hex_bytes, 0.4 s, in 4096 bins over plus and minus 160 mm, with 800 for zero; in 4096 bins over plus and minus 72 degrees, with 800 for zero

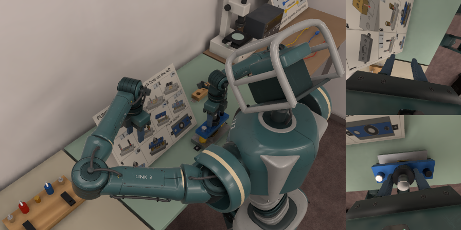R 175 962 927, 0 100 -1, 56 0 83, 53. L -121 834 730, 0 100 1, 74 1 -67, 44. Base. Camera 1066, 1 71 70, 100 -1 0

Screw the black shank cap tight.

800800800803803A709BE80080080080080080099D800800800
